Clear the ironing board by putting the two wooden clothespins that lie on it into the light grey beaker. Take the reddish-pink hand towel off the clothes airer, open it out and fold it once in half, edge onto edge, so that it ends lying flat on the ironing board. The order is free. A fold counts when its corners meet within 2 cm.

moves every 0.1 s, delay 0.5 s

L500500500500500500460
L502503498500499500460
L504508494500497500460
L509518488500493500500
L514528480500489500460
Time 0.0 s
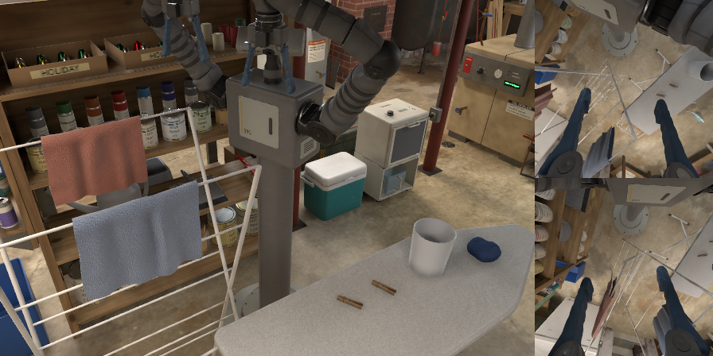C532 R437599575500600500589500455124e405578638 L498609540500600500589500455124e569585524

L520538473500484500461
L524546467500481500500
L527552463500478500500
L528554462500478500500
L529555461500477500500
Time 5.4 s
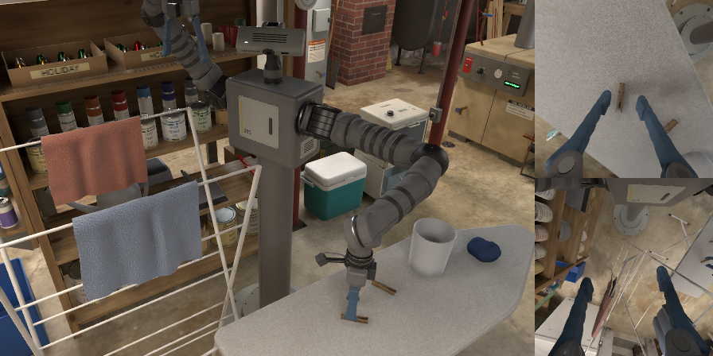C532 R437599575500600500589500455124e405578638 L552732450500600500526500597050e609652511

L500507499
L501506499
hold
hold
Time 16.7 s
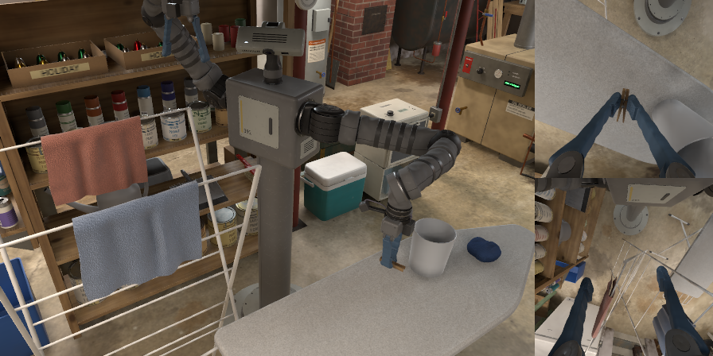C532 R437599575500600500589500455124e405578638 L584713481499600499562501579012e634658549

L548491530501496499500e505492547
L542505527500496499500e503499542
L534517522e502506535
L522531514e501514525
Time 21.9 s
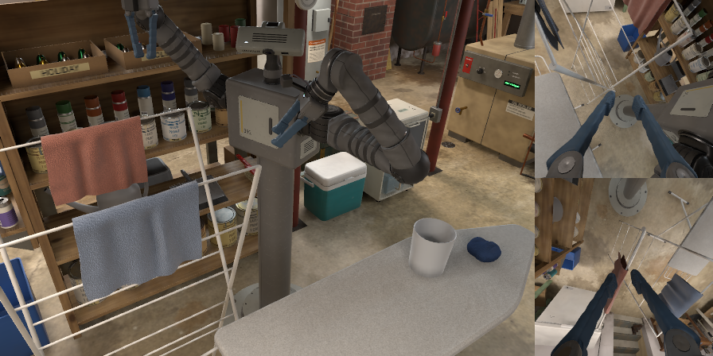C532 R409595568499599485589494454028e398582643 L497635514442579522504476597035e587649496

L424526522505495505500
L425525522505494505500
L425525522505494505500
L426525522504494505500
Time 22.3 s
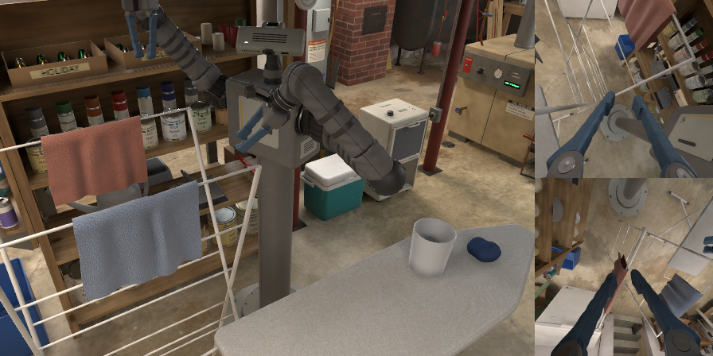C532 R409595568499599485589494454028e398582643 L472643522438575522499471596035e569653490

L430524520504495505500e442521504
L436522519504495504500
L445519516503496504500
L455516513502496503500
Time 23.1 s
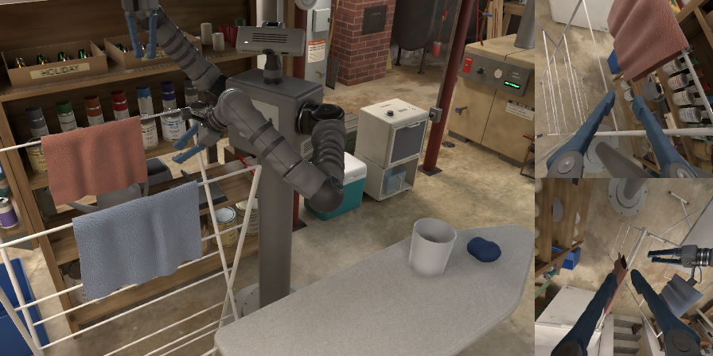C532 R409595568499599485589494454028e398582643 L426659536429567523492461592035e531664489

hold
L500500500
hold
hold
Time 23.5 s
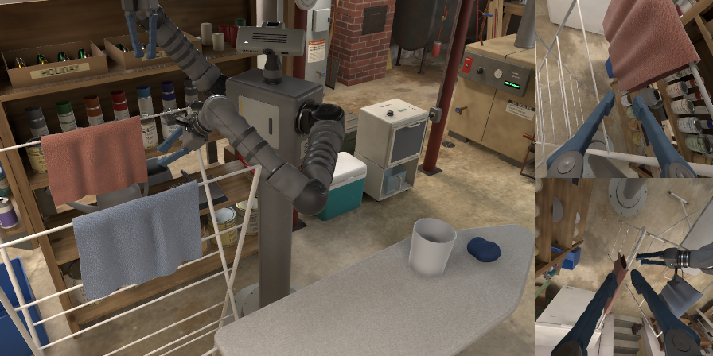C532 R409595568499599485589494454028e398582643 L416662538427565522491459591035e524667491

L498505502501499500500
L495511505
L490522510502498501500
L485530513503497502500
L482537515504496503500
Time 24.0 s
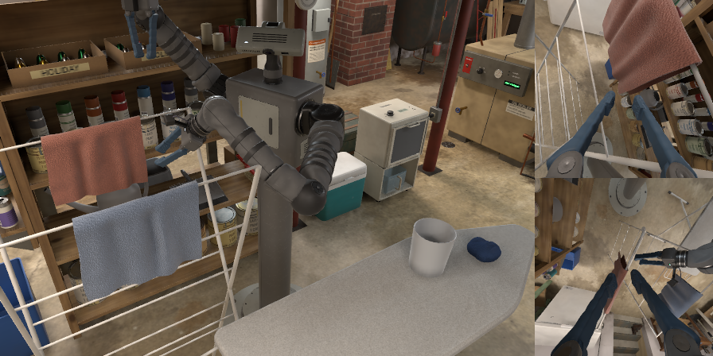C532 R409595568499599485589494454028e398582643 L416662539427565521490459591035e524667491

L481539515504496503500
L481537512503496502500
L481533507
L481523500
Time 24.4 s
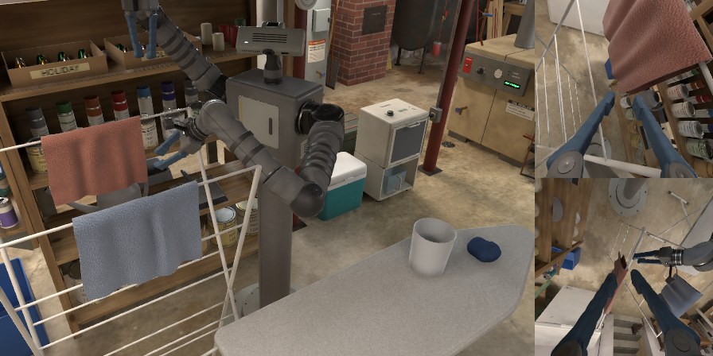C532 R409595568499599485589494454028e398582643 L413668541426564521489457589035e522672492

L481515495
L481507491
L482503490
L486501491
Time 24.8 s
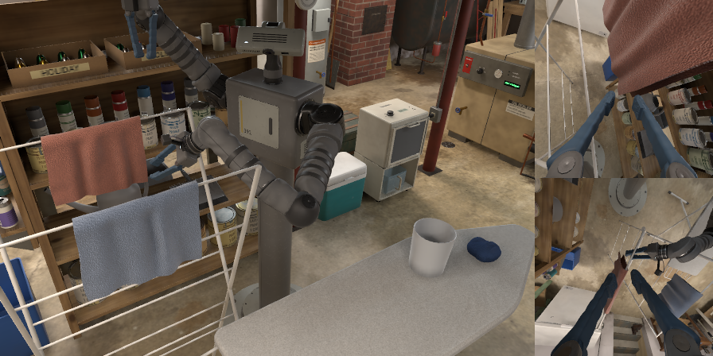C532 R409595568499599485589494454028e398582643 L407680545424561520486453587035e520682495

L490500494
L495500496
hold
hold
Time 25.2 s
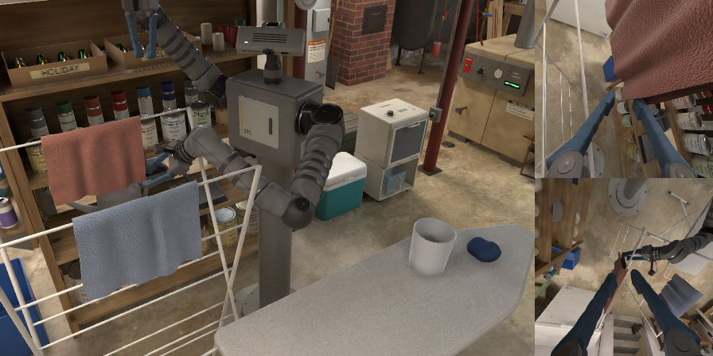C532 R409595568499599485589494454028e398582643 L400684543424561520486453587035e516684497

L500500500501500500465
hold
hold
hold
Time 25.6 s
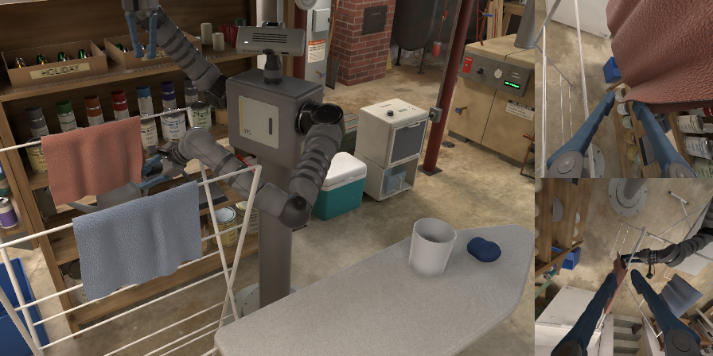C532 R409595568499599485589494454028e398582643 L398684542424561520486453587035e515683497

hold
hold
hold
hold
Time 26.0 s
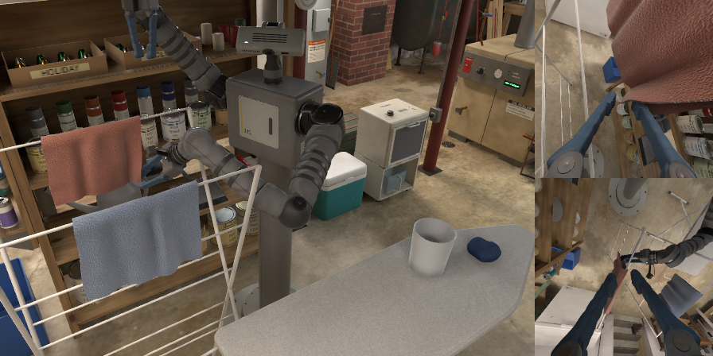C532 R409595568499599485589494454028e398582643 L398684542424561521486452587009e515684497

hold
hold
hold
hold
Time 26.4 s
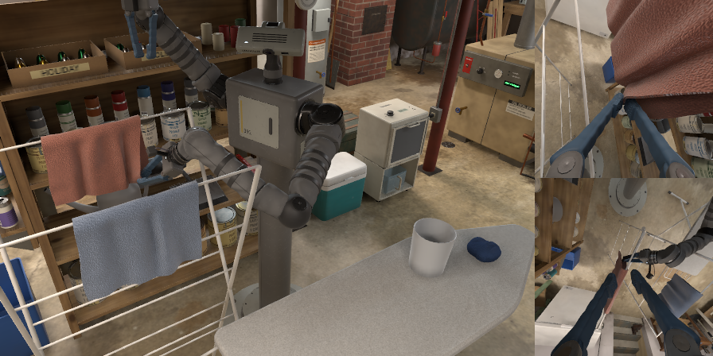C532 R409595568499599485589494454028e398582643 L398684542424561521486452587002e515684498

hold
hold
hold
hold
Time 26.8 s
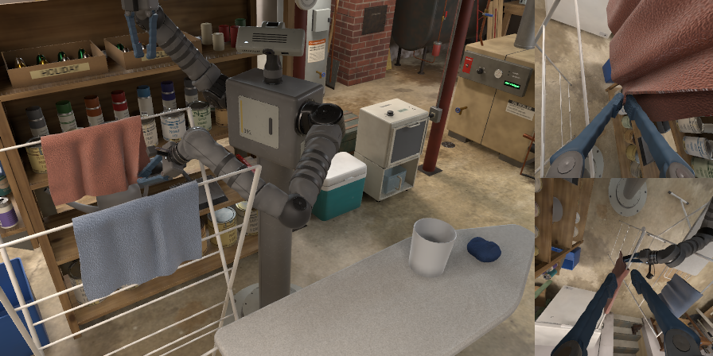C532 R409595568499599485589494454028e398582643 L398684541423561521486452587002e515684497

hold
L499500500
hold
hold
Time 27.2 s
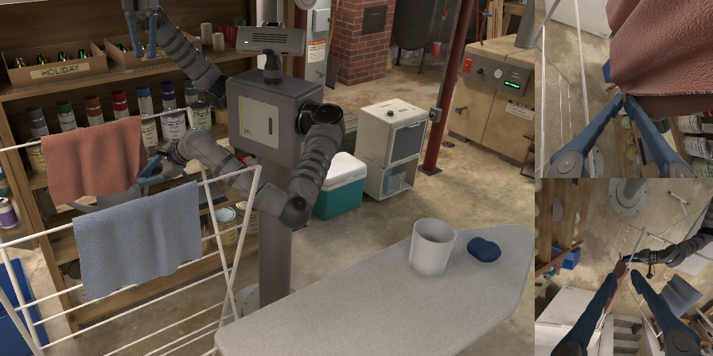C532 R409595568499599485589494454028e398582643 L398684542424561521486452587002e515684498

hold
hold
hold
hold
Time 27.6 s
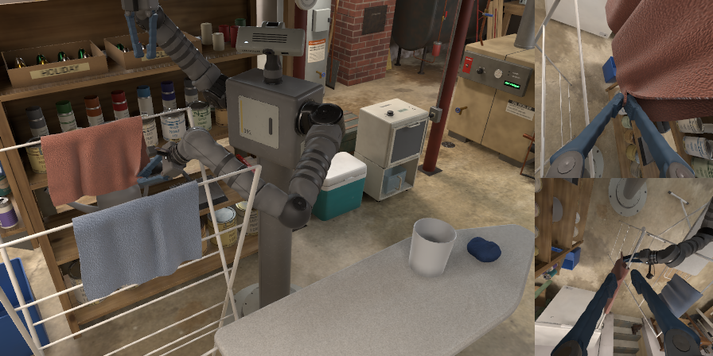C532 R409595568499599485589494454028e398582643 L398684542424561521486452587002e515683498

hold
hold
hold
hold
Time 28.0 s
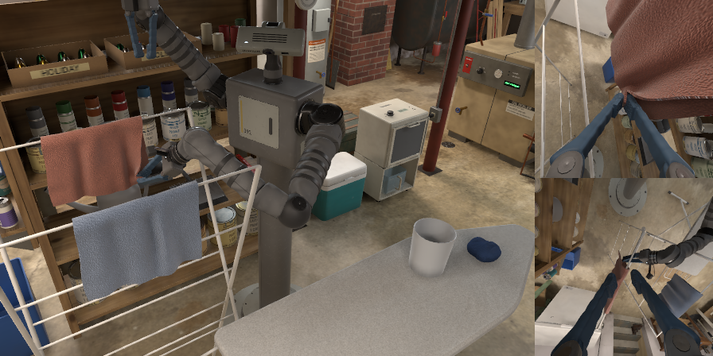C532 R409595568499599485589494454028e398582643 L398684541424561521486452587002e515683498

hold
hold
hold
hold
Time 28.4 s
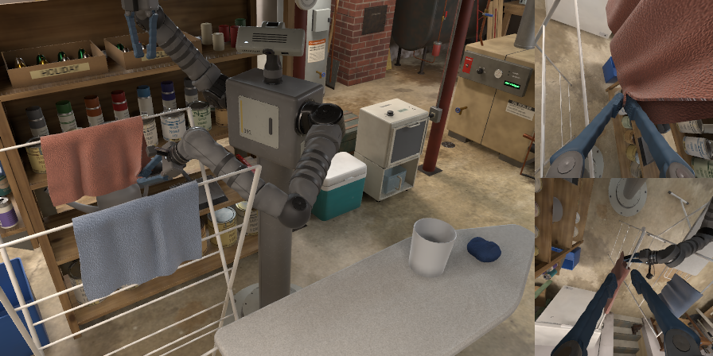C532 R409595568499599485589494454028e398582643 L398684542423561521486452587002e515683498

hold
hold
hold
hold
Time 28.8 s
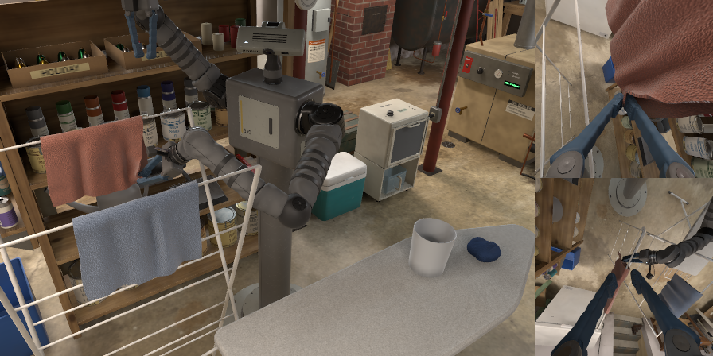C532 R409595568499599485589494454028e398582643 L397684542424561521486452587002e515684498

hold
hold
hold
hold
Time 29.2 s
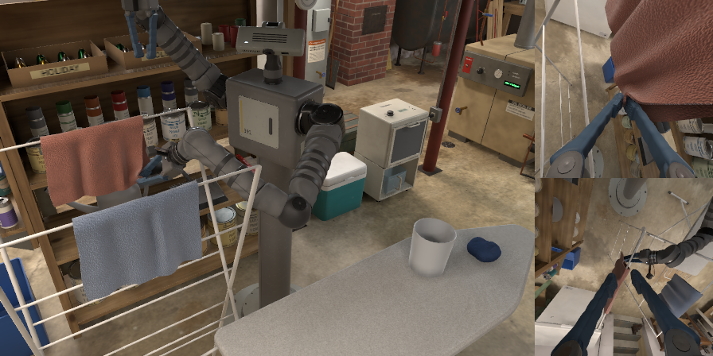C532 R409595568499599485589494454028e398582643 L398684542424561521486452587002e515683498

hold
hold
hold
hold
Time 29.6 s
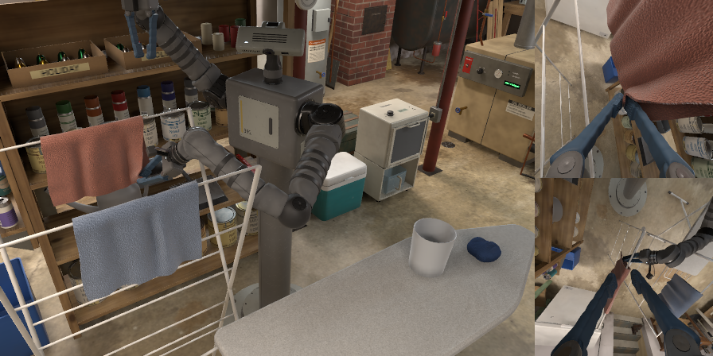C532 R409595568499599485589494454028e398582643 L398684542424561521486452587002e515684498

hold
hold
hold
hold
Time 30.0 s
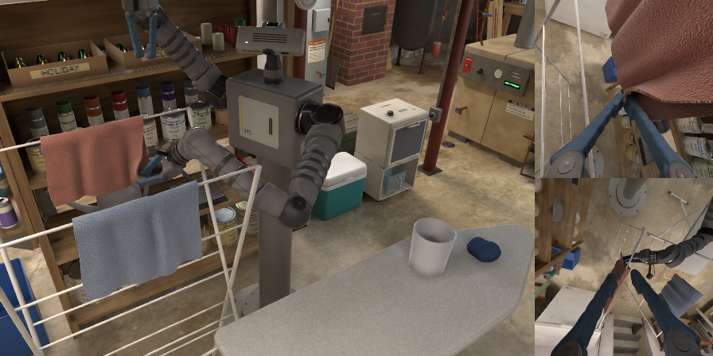C532 R409595568499599485589494454028e398582643 L398684541424561521486452587002e515683498

hold
hold
L501498499
L502496498
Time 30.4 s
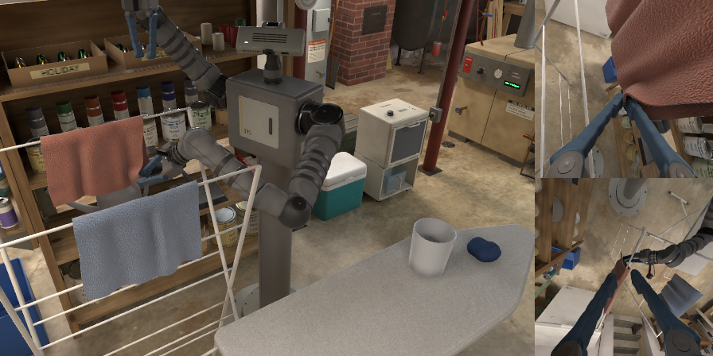C532 R409595568499599485589494454028e398582643 L398684542424561521486452587002e515683498

L504492496
L506489495
L507485493499499500500
L509482492
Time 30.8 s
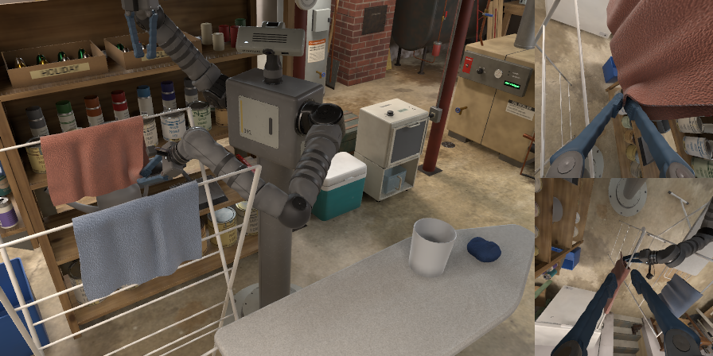C532 R409595568499599485589494454028e398582643 L398684541424561521486452587002e515683498

L512478491499498499500
L514474490
L518469489499497498500e507479492
L521464487499496498500
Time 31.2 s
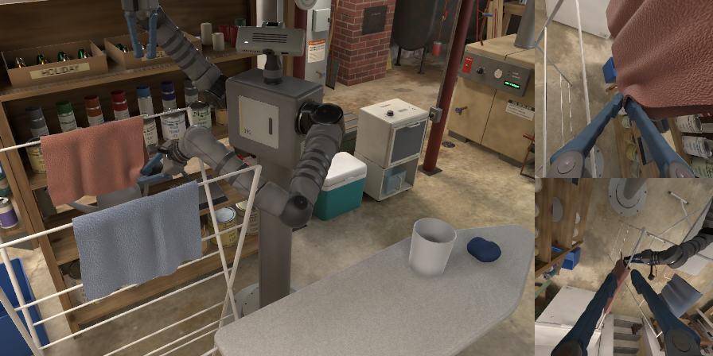C532 R409595568499599485589494454028e398582643 L399681540423561521485453587002e516681496

L525460486498494496500
R500500500500500500487 L528456485498493496500
R502500499499498500500 L531451484498492495500
R504500498499496501500 L534449485497491495500
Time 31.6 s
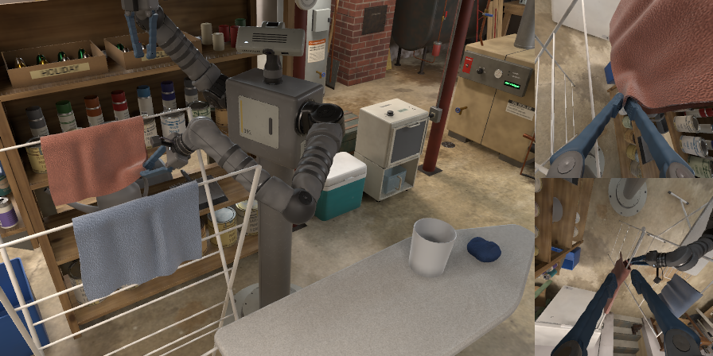C532 R409595568499599485589494454028e398582643 L404673537423562518483454587002e518676494

R507500497498493501500 L536447484497489494500
R511500496497490502500 L538445485496488494500
R514501495496487502500 L540444485496487493500
R517501494495484503500 L541443486496486493500
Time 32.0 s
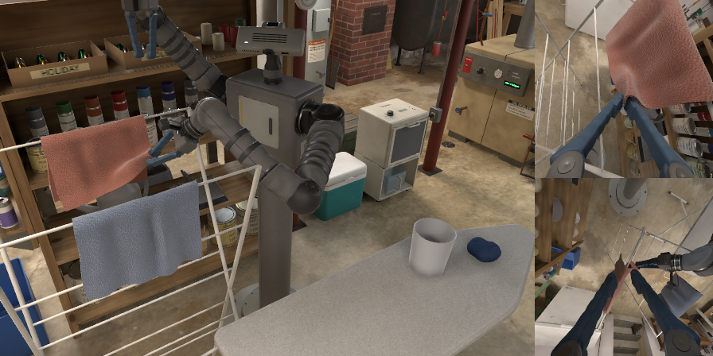C532 R409595568499599484589494455015e397582643 L414656531425566510473457586002e522663491

R520501493495480504500 L543442485496484493500
R524501491494477504500 L544443485496483492500
R527502490493473505500 L545446485496482492500
R531502489491470505500 L546450486497481492500
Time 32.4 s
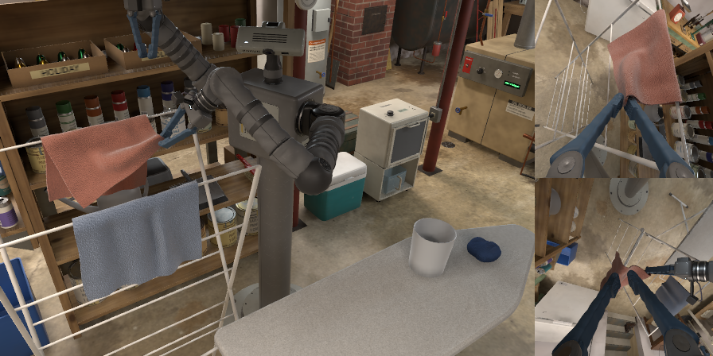C532 R412595567499598481593494464015e396583642 L425640526429570499461462584002e528644489

R534502488490467506500 L547456486497480492500
R537502487489464507500 L548460486497478492500
R539503486489462508500 L548466486497476492500
R541504485489461509500 L548470486498475492500
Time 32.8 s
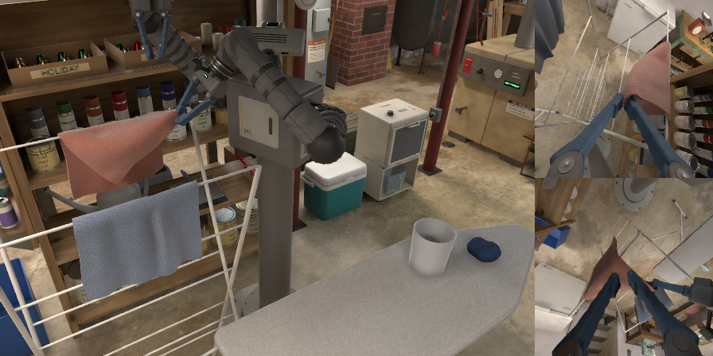C532 R419596564500597475599498489015e394585641 L440621521437575483443469576002e535623493

R541505485488461511500 L548476485498473492500
R541506485487462512500 L549481485499472492500e532459537
R541507485486463513500 L548486485499470493500e532461539
R541508486486464514500 L547491485499469493500
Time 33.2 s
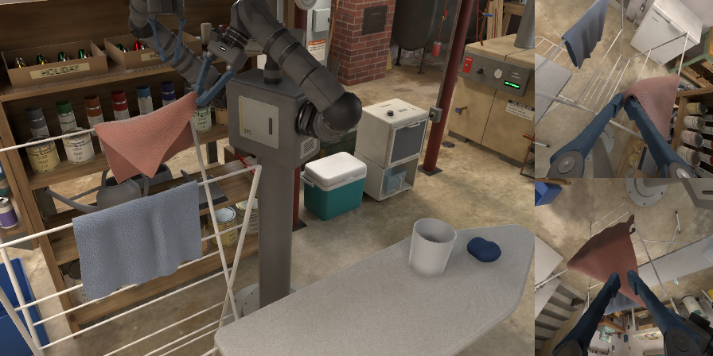C532 R433597559505593463594509534015e392588637 L457606516452580464421479558002e545605501

R541509485485465516500 L546496484499468494500
R541510485485465517500 L544501483500467494500e518474535
R541512485483466518500 L542503483500466494500
R541513485482467519500 L540504482500466495500
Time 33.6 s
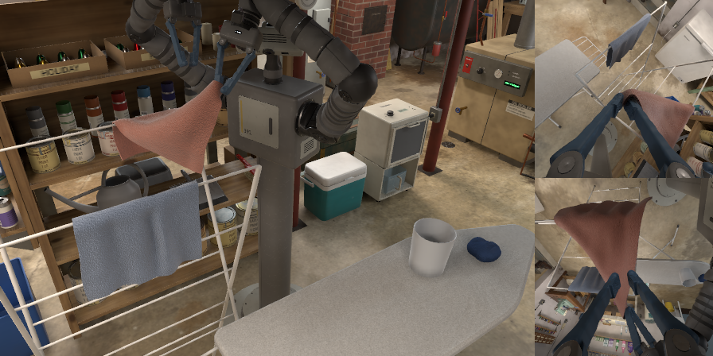C532 R445599554509588454572526565015e391591631 L471600511470583452407486534002e555591513

R540513485481468520500 L537504481500466495500e505480531
R540513485480469521500 L535505480500466496500
R539513484480470522500 L533505481500467496500
R538513483479471523500 L529505481499469497500
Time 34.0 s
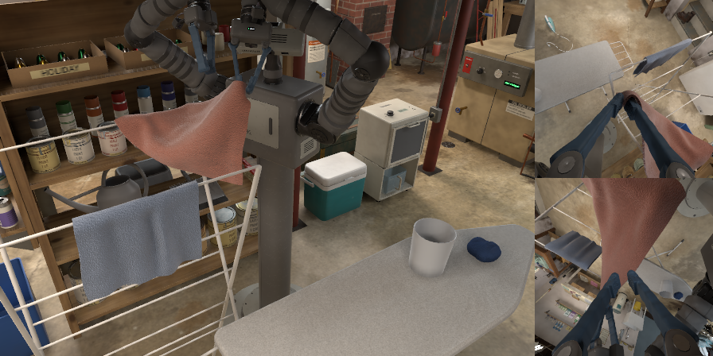C532 R459602549513582444534549580015e391593625 L487600505495584446400492497002e563582524

R537512480479473524500 L526505481499471497500e489488518
R536512479479474525500 L522504481499473498500e487490515
R535510478479475525500 L518504483499475498500
R533510476479476526500 L515504485499478499500
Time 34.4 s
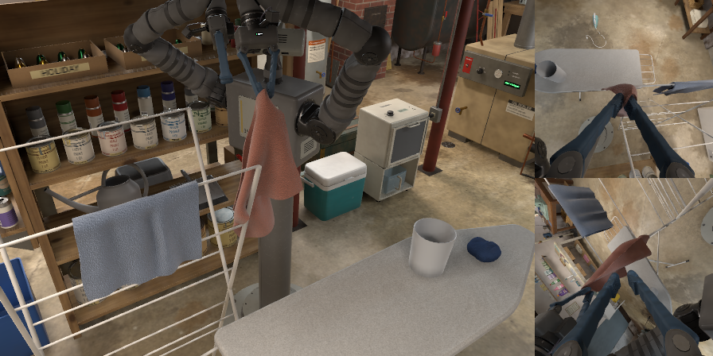C532 R472606544517572432490570571015e392595619 L499601499520584449409497459002e564576533

R532508474478477527500 L513504486500481499500
R530508472477478528500 L511503488500484499500
R529506471477480528500 L509502490500487499500
R526505470477482528500 L507502492499489499500
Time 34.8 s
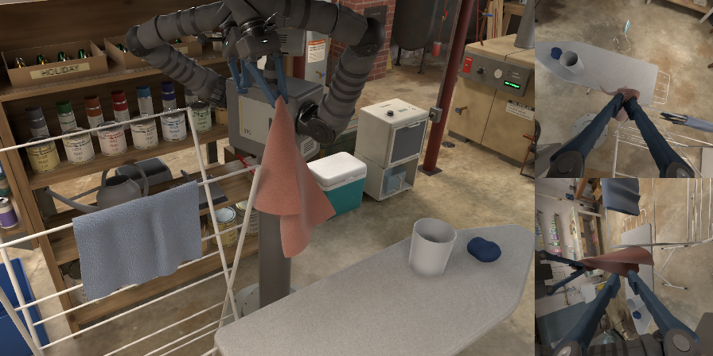C532 R484610537520559422450575544015e395596613 L507603492538583458427499432002e560573538

R524504471478484527500 L506502494499492499500
R521502472479486525500 L505501496499494500500
R518502474481487522500
R516501476482489520500 L500500499500498500500
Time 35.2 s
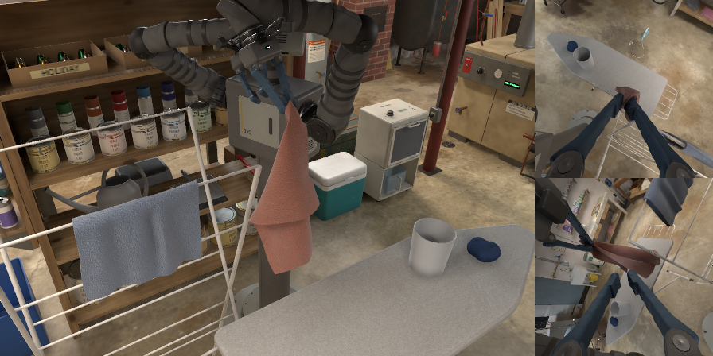C532 R496613526525544414418557506015e400596607 L511604488547582468444500417002e555572539

R514501478484491517500
R512501481486492515500
R510501485489493513500
R508501488491495510500
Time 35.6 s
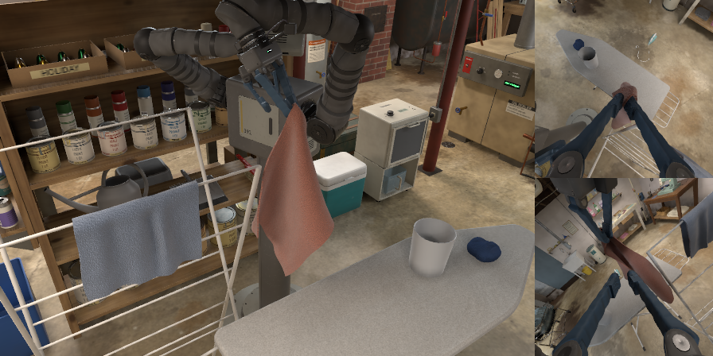C532 R502614518528532410407532483015e405595603 L512605486549582470449499414002e554572539

R506501491493496508500
R505500493495497506500
hold
R501500498
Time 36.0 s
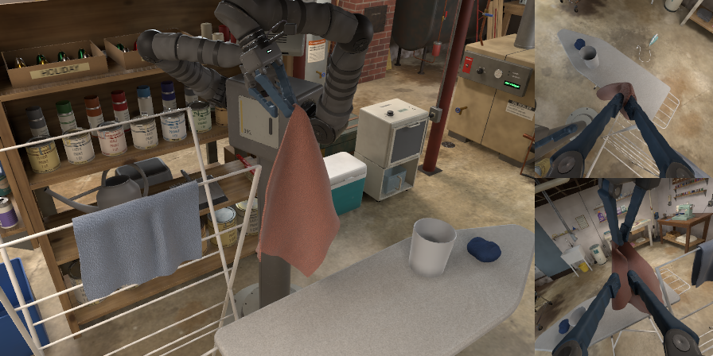C532 R507615511532523408405510470015e407596600 L512605486549582471450499414002e553572539

hold
hold
hold
hold
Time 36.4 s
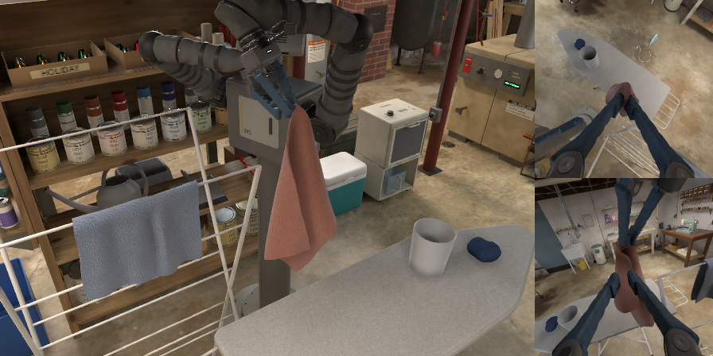C532 R508615509534520408406500466015e409597598 L512605486549582471450500414002e553572539

hold
hold
hold
hold
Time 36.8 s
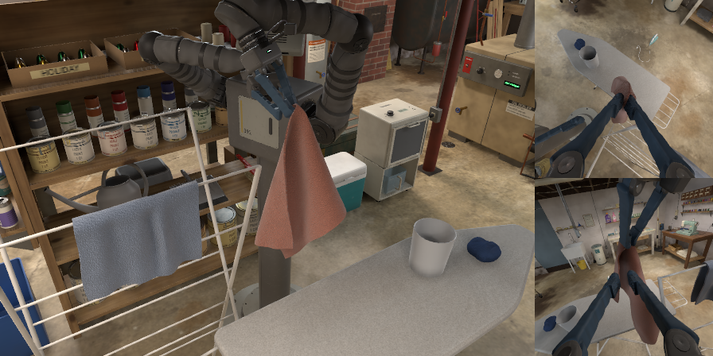C532 R509615508534519408406500466015e409597598 L512605486549582471450499414002e553572539

hold
hold
hold
hold
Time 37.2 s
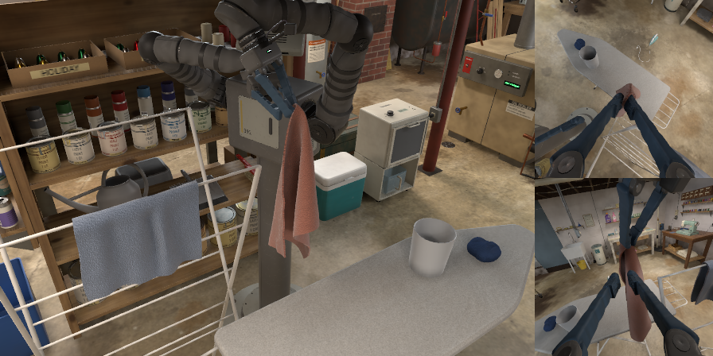C532 R509615508534519408406500466015e409597598 L512605486549582471450499414002e553572539

hold
hold
hold
hold
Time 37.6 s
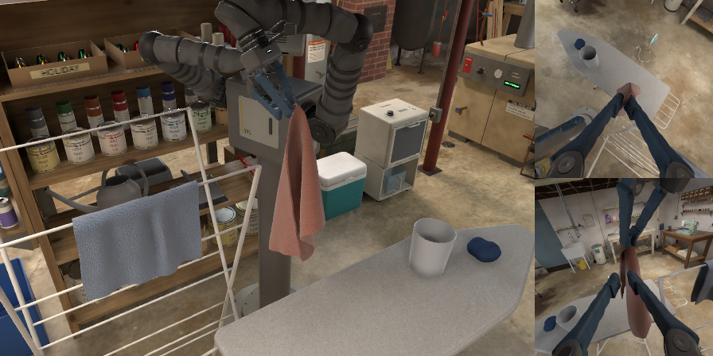C532 R509615508534519408406500466015e409597598 L512605486549582471450499414002e553572539

hold
hold
hold
hold
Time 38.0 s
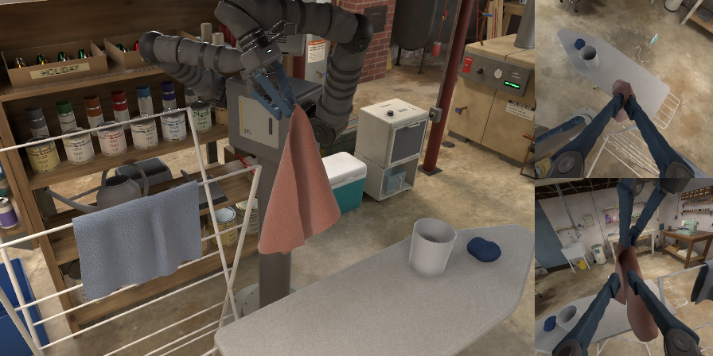C532 R509615508534519408406500466015e409597598 L512605486549582471450499414002e553572539

hold
hold
hold
hold
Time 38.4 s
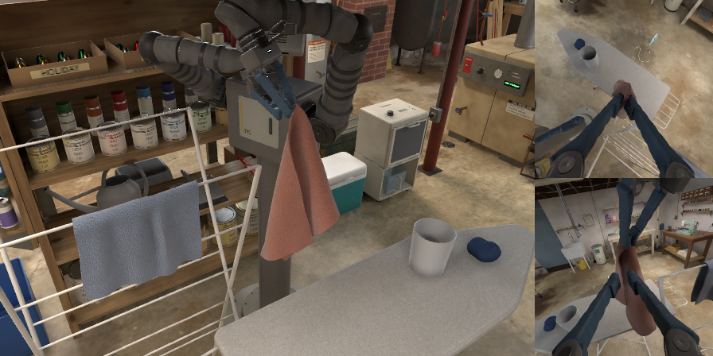C532 R509615508534519408406500466015e409597598 L512605486549582471450499414002e553572539

hold
hold
hold
hold
